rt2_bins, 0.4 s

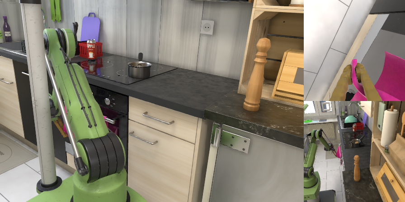R 395 702 527, 36 -6 -93, 73 64 24, 1. Camera -431 -527 1312, 76 54 -36, 59 -81 5

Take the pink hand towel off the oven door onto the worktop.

0 88 101 150 160 158 224 255
